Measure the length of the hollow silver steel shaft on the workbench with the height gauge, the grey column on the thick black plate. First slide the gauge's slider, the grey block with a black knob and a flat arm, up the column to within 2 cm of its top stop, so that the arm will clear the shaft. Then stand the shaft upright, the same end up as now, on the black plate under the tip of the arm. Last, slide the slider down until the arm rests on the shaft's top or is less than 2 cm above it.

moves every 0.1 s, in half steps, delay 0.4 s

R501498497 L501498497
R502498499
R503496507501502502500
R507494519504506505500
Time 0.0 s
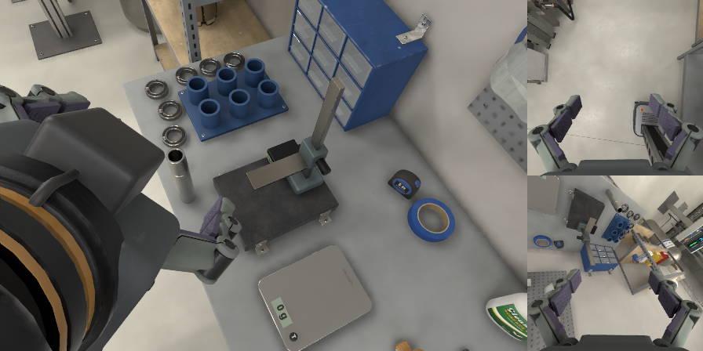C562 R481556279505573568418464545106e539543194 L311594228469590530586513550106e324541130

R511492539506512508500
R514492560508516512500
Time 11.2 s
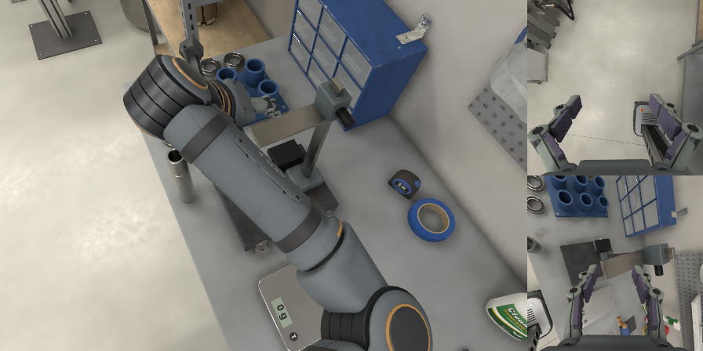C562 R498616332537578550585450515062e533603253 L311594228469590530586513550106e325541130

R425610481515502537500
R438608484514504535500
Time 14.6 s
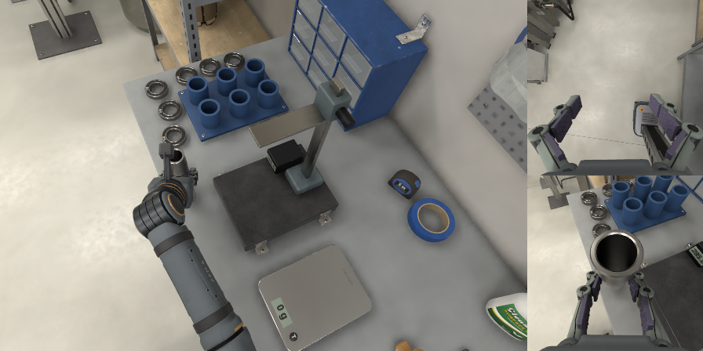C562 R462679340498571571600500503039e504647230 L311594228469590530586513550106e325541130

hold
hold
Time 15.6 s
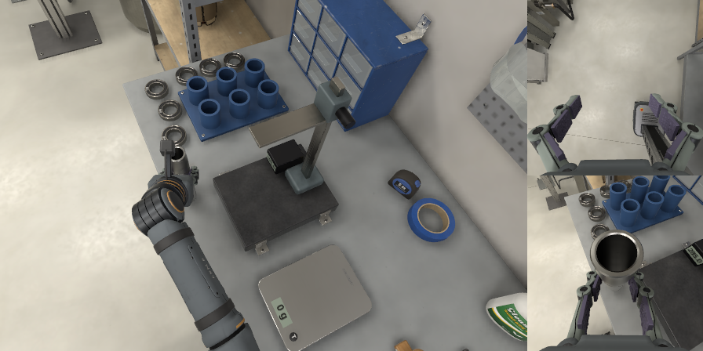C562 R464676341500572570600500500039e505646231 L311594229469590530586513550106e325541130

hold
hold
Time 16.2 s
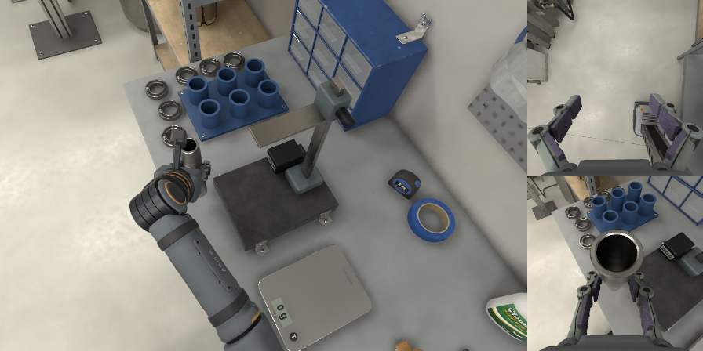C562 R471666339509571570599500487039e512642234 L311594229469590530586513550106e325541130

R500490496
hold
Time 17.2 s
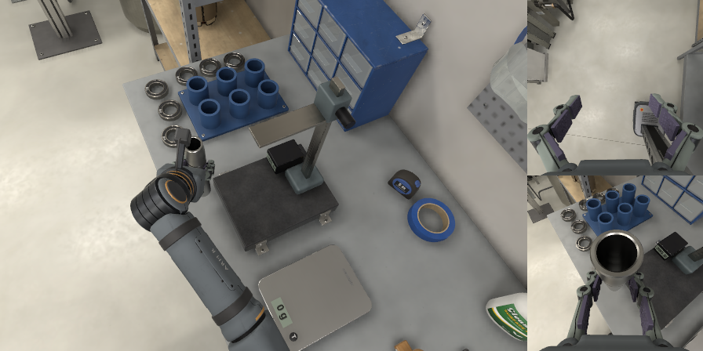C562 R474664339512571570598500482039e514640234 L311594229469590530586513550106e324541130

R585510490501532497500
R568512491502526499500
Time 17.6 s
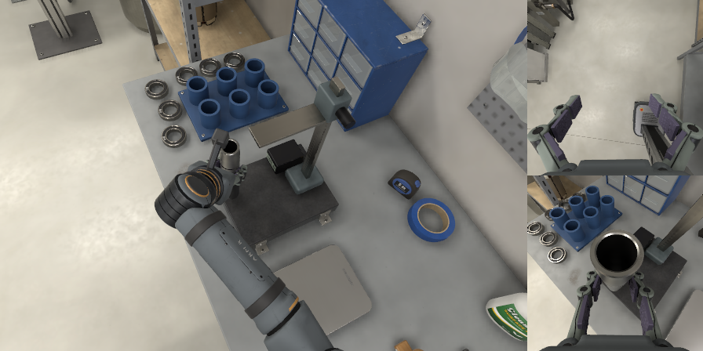C562 R493664337528571564591501459039e526630236 L312594229469590530586513550106e324541130

R520510491499508498500
R507504492
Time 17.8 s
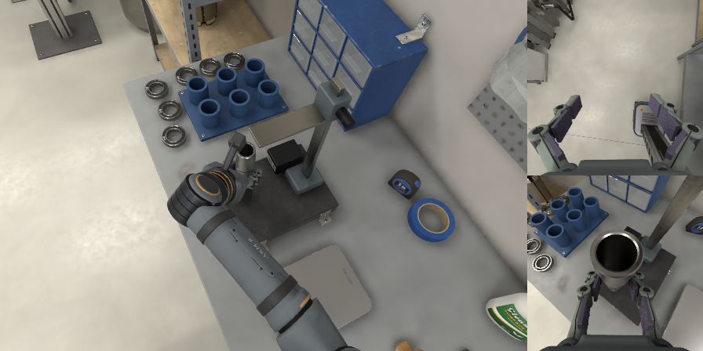C562 R500666337534571562587500451039e529626237 L311594229469590530586513550106e324541130

hold
hold
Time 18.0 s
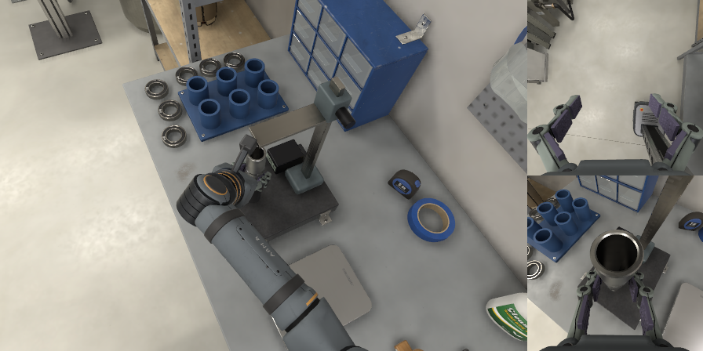C562 R504668336538571560584501446039e531623237 L311594229469590530586513550106e324541130

hold
hold
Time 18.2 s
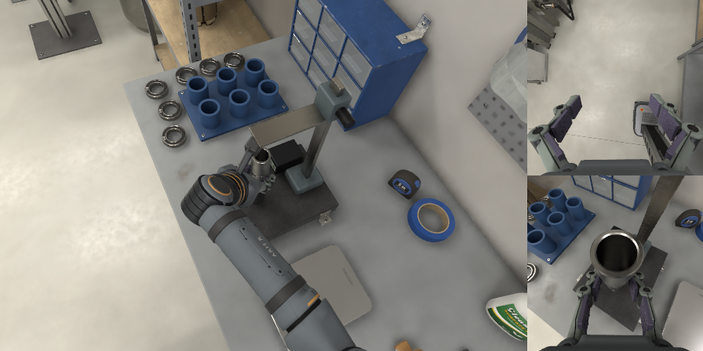C562 R506669336539571559583500444039e531624236 L311594229469590530586513550106e324541130

R500492496
hold
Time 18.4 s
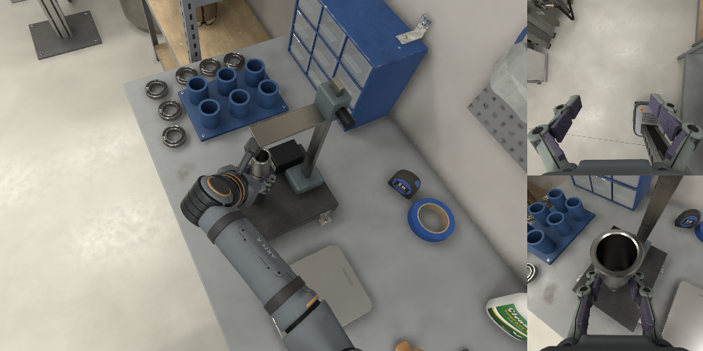C562 R506669336540571559583500444039e531624236 L311594229469590530586513550106e324541130

hold
R500492496502500499500
R499492494
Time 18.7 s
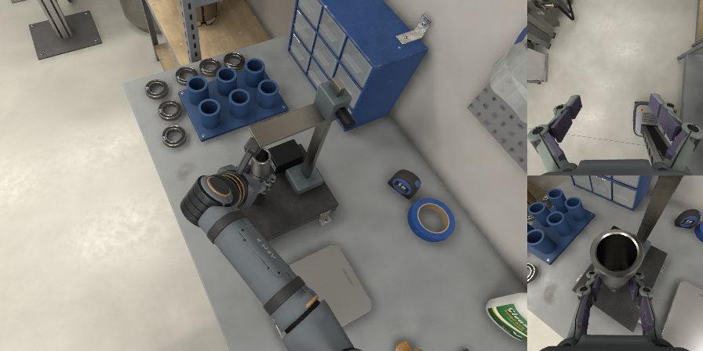C562 R506669336540571559583500444039e531624236 L311594229469590530586513550106e324541130

hold
R498492495500500500500
hold
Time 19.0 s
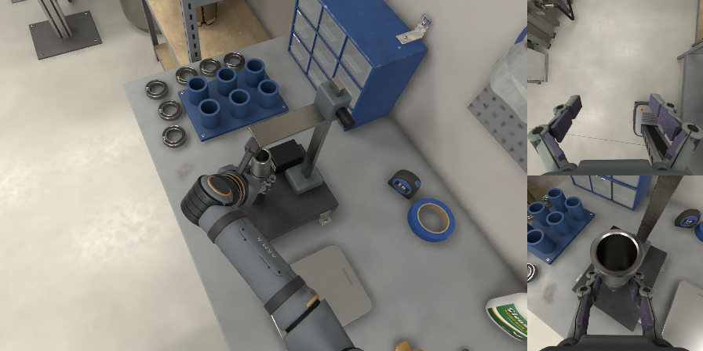C562 R506669336539571558583500444039e531624236 L311594229469590530586513550106e324541130

R498492496500500500529
R498496496
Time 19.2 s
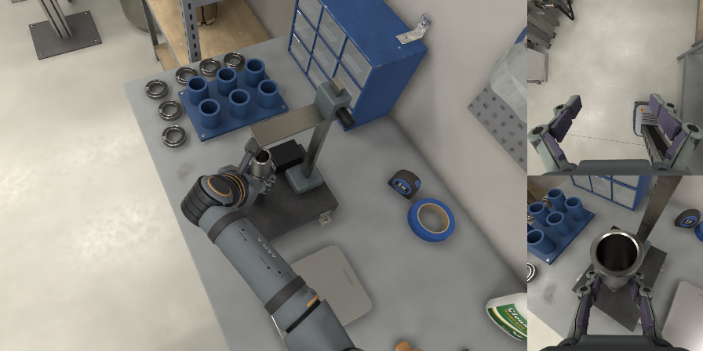C562 R506669336540571559583500444039e531624236 L311594229469590530586513550106e324541130

hold
R501502497
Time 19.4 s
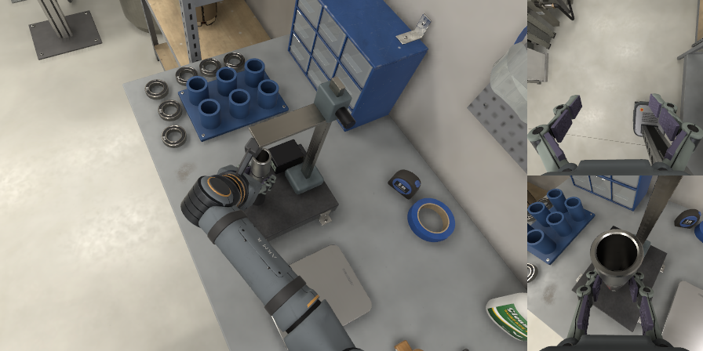C562 R506669336540571559583500444039e531624236 L311594229469590530586513550106e324541130

hold
hold
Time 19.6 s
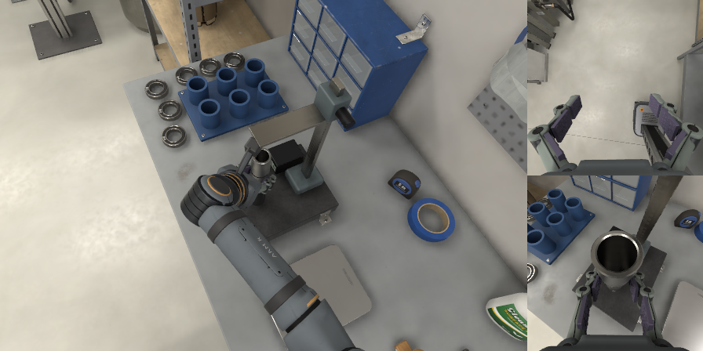C562 R506668336540571559583500444044e531624236 L311594229469590530586513550106e324541130

hold
hold
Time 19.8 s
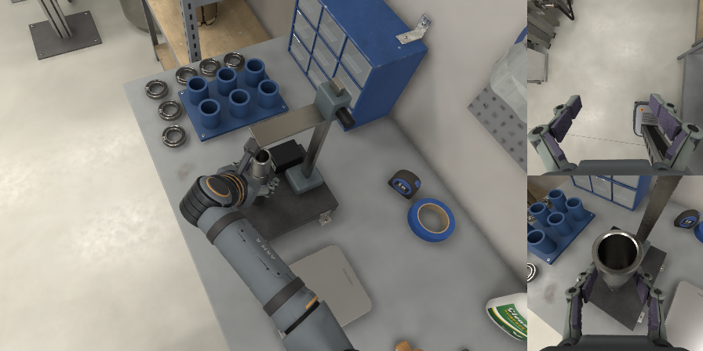C562 R506669336540570559583500444067e531624236 L311594228469590530586513550106e324541130

hold
R491480480496498495500
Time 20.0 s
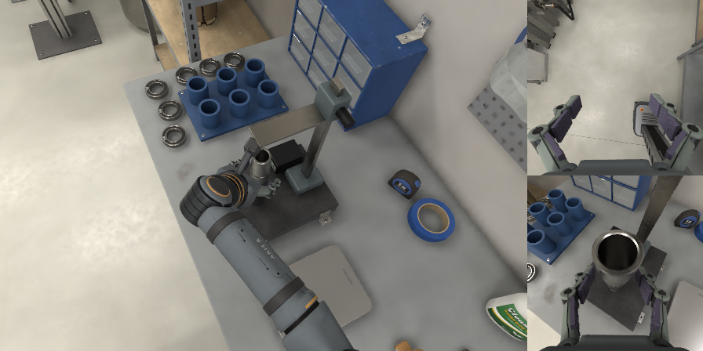C562 R506669336540571559583500444068e531624236 L311594228469590530586513550106e324541130

R482460466493494490500
R476428452488488479500
R478406446484482470500
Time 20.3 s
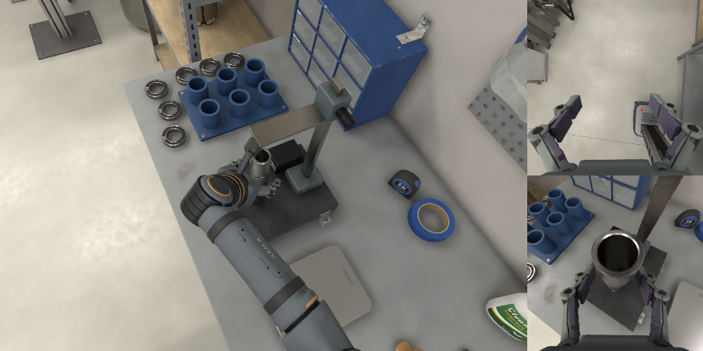C562 R506669336540571559583500444068e531624236 L311594228469590530586513550106e324541130

R486394449478480466500
R500396456474482463500
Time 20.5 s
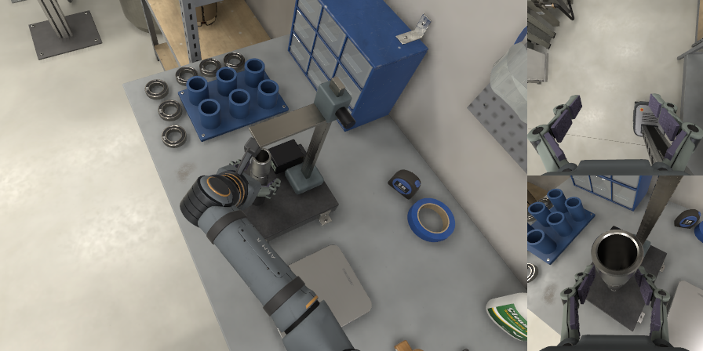C562 R506668335540571558583499444068e531624236 L311594228469590530586513550106e324541130

R516410464468486464500
R528424470464490466500
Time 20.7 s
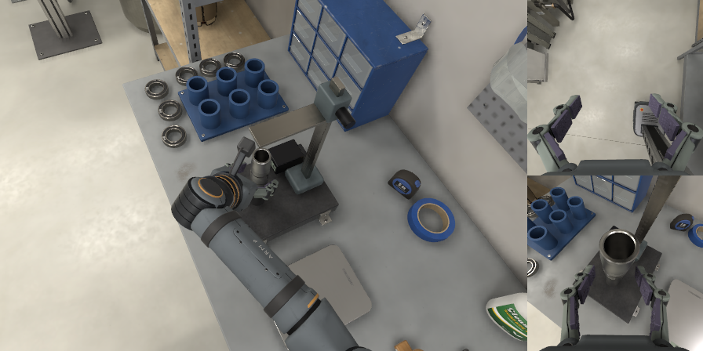C562 R504664332541570558584494447068e533621237 L311594228469590530586513550106e325541130

R539438474460492470500
R545450477459492473494
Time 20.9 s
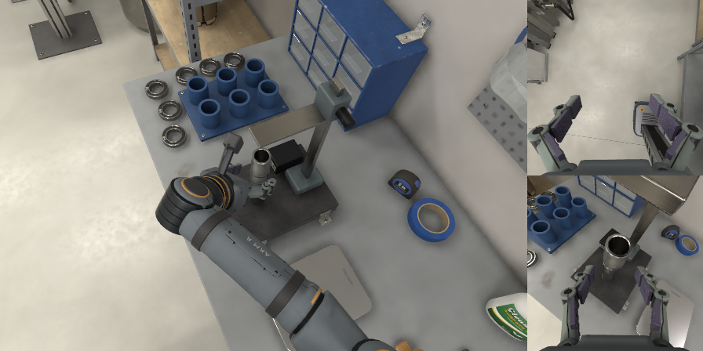C562 R502655327545569557586483453068e536615239 L311594228469590530586513550106e325541130

R549460482456492476500
R551470486457490478487
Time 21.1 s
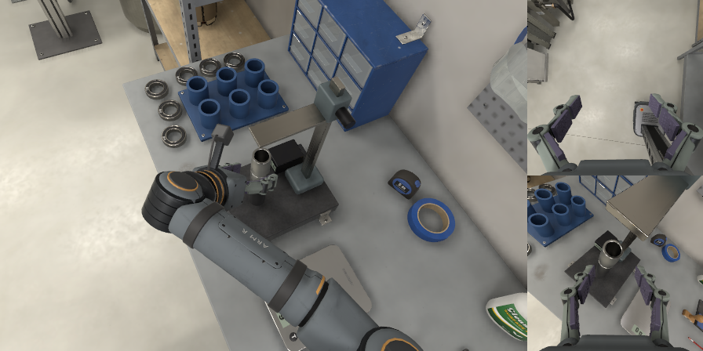C562 R502647324549569553586470459068e537609242 L311594228469590530586513550106e325541130

R552474494456488481500
R554476502459484482495
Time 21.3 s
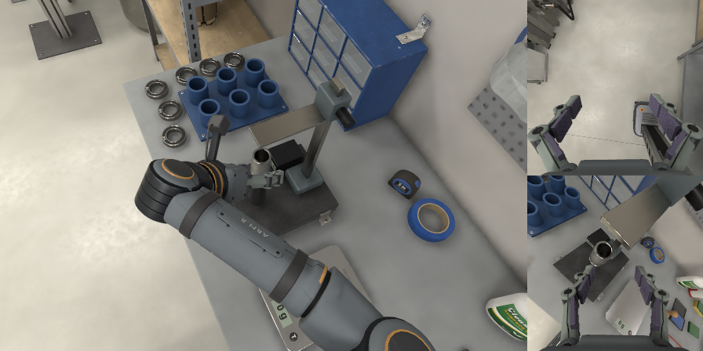C562 R505642322554570547584458465068e537606245 L311594228469590530586513550106e325541130

R556470512459480483500
R557460520463476482500
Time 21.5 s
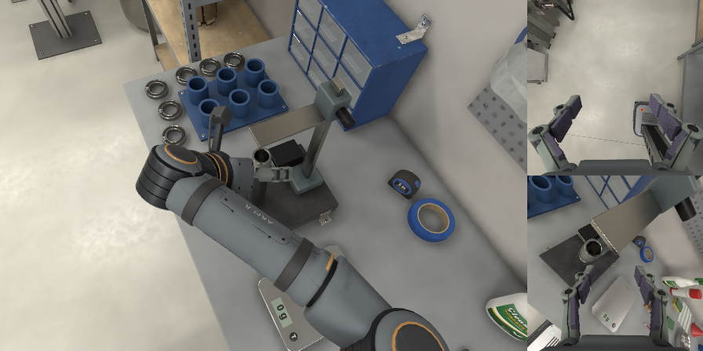C562 R509638321558571540581448473064e538602246 L311594228469590530586513550106e324541130

R558444531468474482500
R556432536473474484500
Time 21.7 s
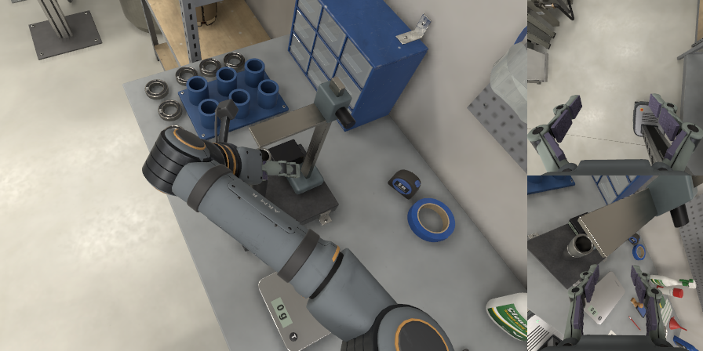C562 R513636321561572532579441483055e538600247 L311594228469590530586513550106e324541130

R547436531481478487500
R537450523489484490500
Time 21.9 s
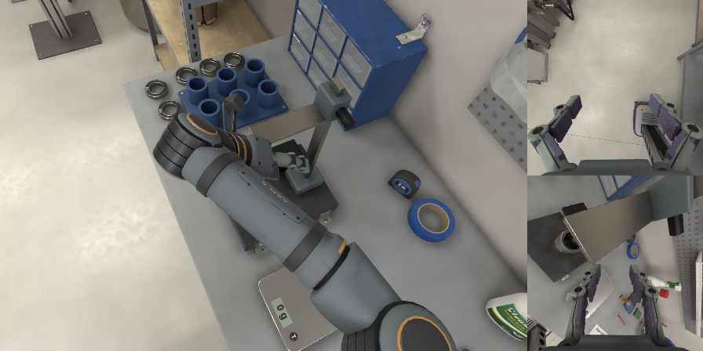C562 R517634322563573527576436495050e538599248 L311594228469590530586513550106e324541130

R521470512
R511484504
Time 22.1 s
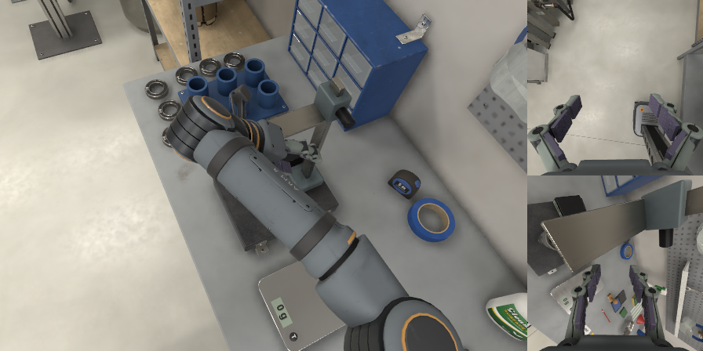C562 R522630324565572524573432508050e538597249 L311594228469590530586513550106e324541130

hold
hold
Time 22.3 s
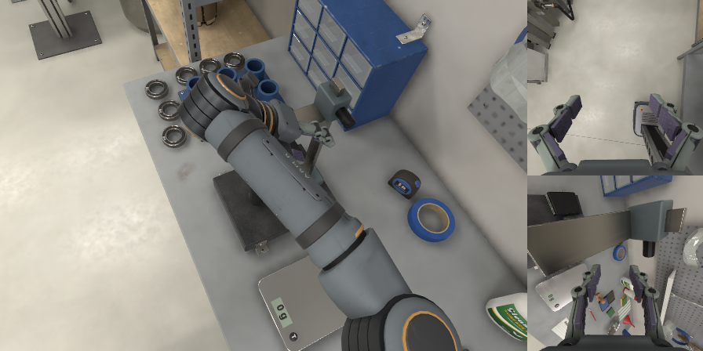C562 R527624328566572523569430518050e537596250 L311594228469590530586513550106e324541130

hold
hold
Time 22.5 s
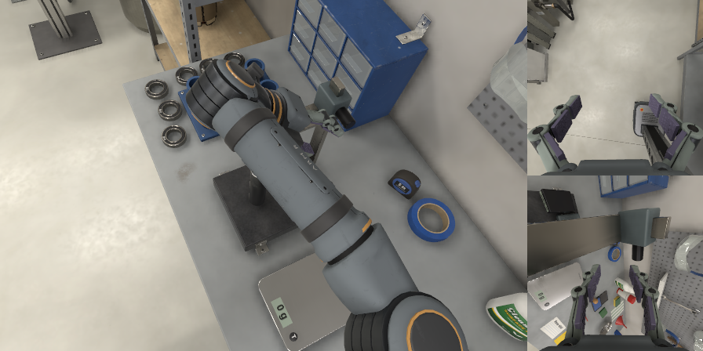C562 R529621329566571524567429522050e538594250 L311594228469590530586513550106e324541130

hold
R500500496
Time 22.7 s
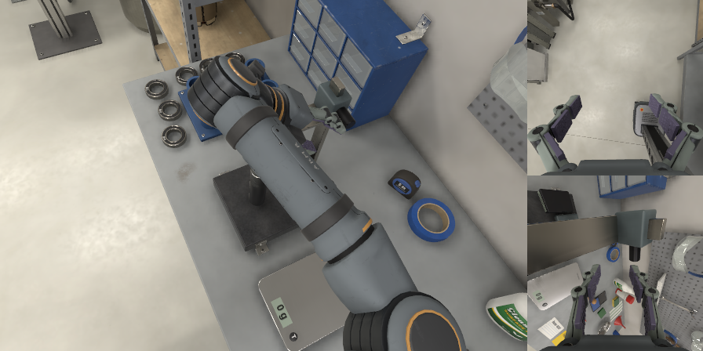C562 R529621330567571524567429522050e537595250 L311594228469590530586513550106e324541130

hold
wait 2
R517486508497496497500
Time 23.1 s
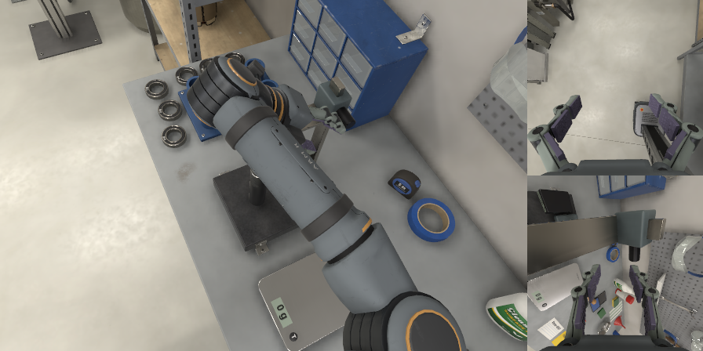C562 R529621330567570524567429522050e537595250 L311594228469590530586513550106e325541130

R534476522495492494500
R552480538494490492500
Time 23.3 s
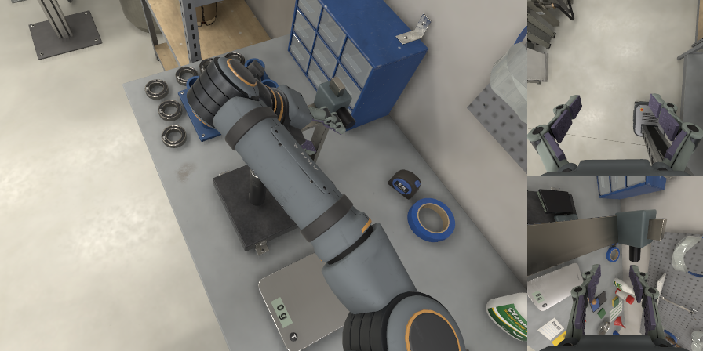C562 R529621330567570524567429522050e537595250 L311594228469590530586513550106e325541130

R559496543495490494500
R552510538
R538516526498494496500
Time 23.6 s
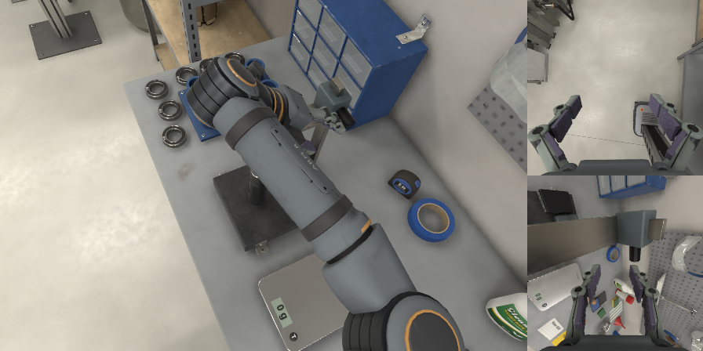C562 R530621330567570524566429523050e537595250 L311594228469590530586513550106e325541130

R521512512
hold
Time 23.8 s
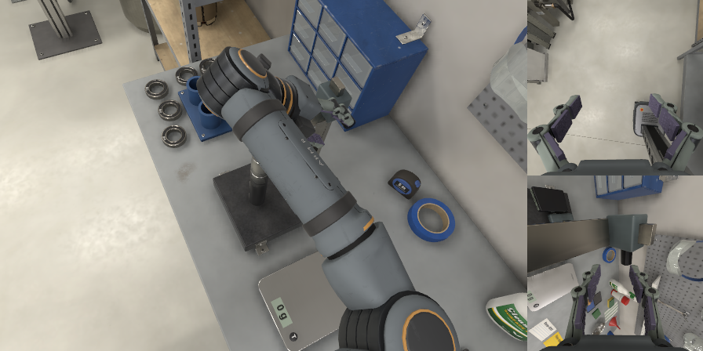C562 R533618333568569525564428526050e536596251 L311594228469590530586513550106e324541130

R501500497502500499500
R500498496502500499460
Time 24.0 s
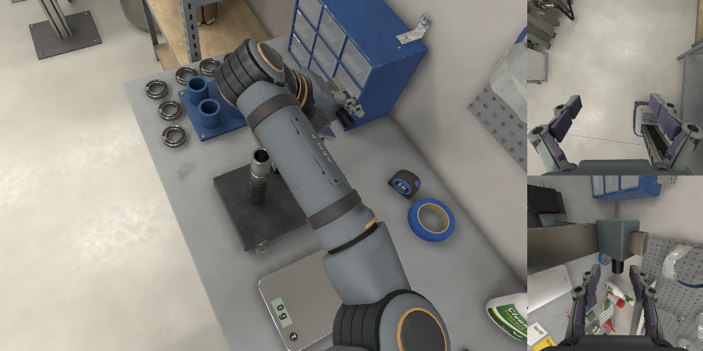C562 R538619337568569525563428529050e535598252 L311594228469590530586513550106e324541130

R500498496500500500460
R500498496500500500460
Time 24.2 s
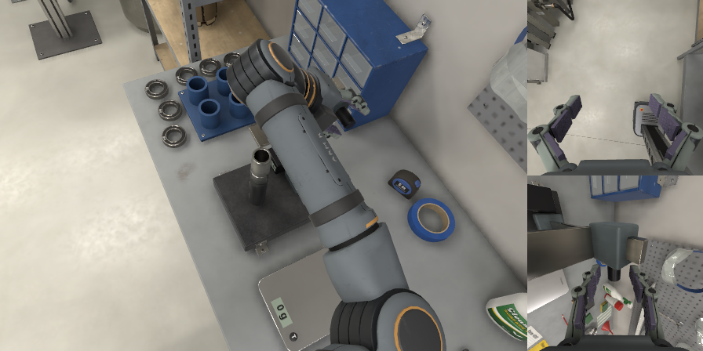C562 R541621339568569526562427530050e535599252 L311594229469590530586513550106e324541130

R500498496500500500460
R500498496500500500468
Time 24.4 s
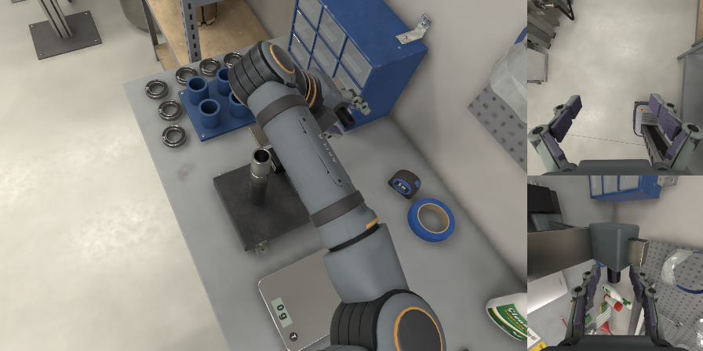C562 R541621339568568526561427530050e535599252 L311594228469590530586513550106e324541130

R501496497502500499500
hold
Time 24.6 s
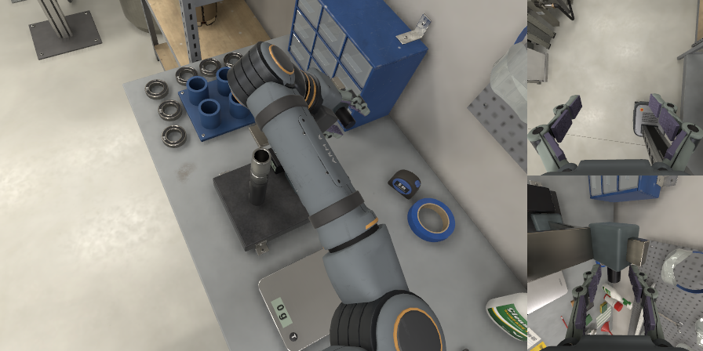C562 R541621339568568526561427530044e535599252 L311594228469590530586513550106e324541130

hold
hold
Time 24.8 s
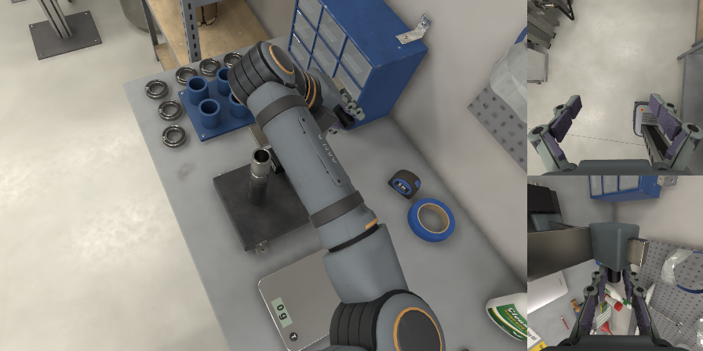C562 R541621339568568526562427530021e535599252 L311594228469590530586513550106e324541130

hold
R501510497
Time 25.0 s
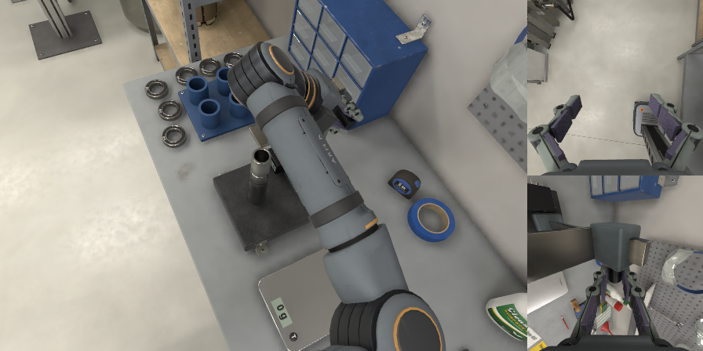C562 R541621339568568526561427530021e535599252 L311594228469590530586513550106e325541130

R501528497
R501554497
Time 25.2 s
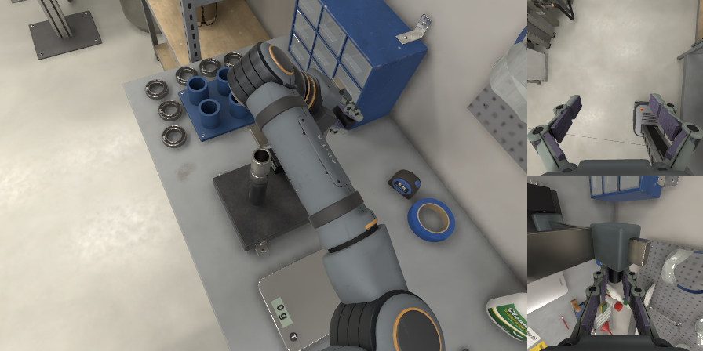C562 R541621339568568526561427530021e535599252 L311594228469590530586513550106e325541130

R501572497
R501574497
R501568497
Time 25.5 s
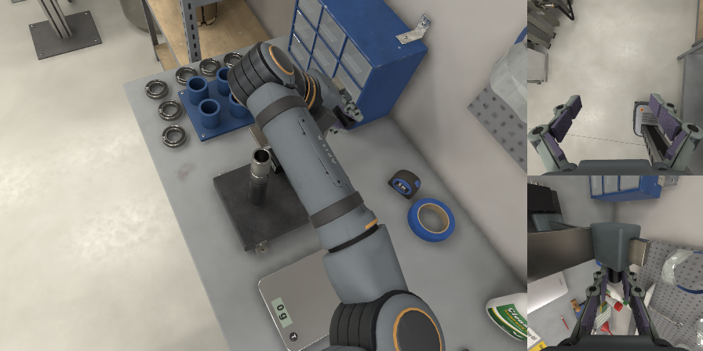C562 R541621339568568526561427530021e535599252 L311594228469590530586513550106e325541130

R501552497
R501538497
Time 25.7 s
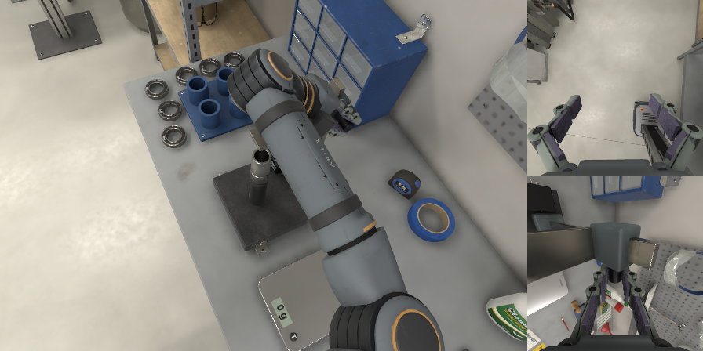C562 R541625339568568526561427530021e535600251 L311594228469590530586513550106e324541130

hold
R501508497
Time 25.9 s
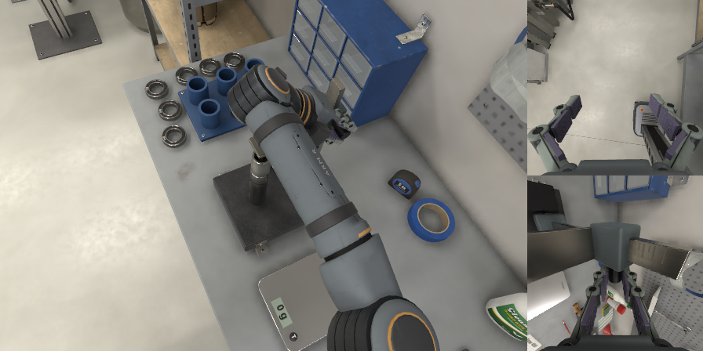C562 R541631339569568526561427530021e535603250 L311594228469590530586513550106e324541130

hold
hold
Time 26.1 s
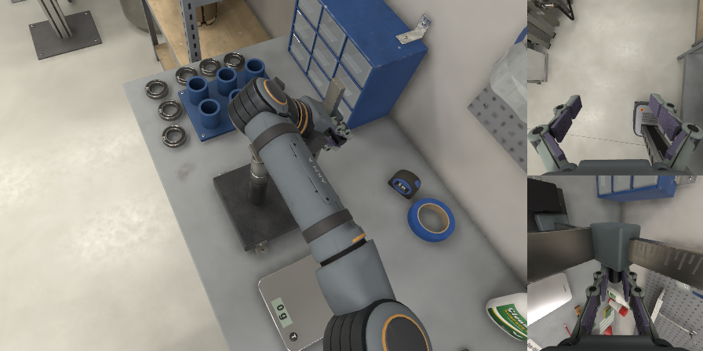C562 R541636339569568527561427530020e534606250 L311594228469590530586513550106e325541130

R501500497501502502529
hold
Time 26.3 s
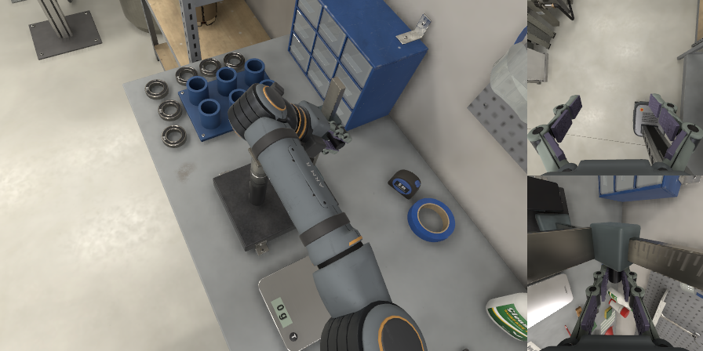C562 R541639339569568527561427530020e534607249 L311594228469590530586513550106e325541130

hold
R500496496500500500500
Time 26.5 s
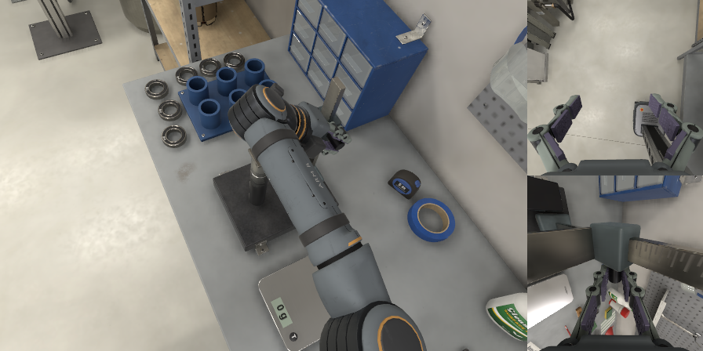C562 R541639339569568527561427530020e534607249 L311594228469590530586513550106e325541130

R500496496
hold
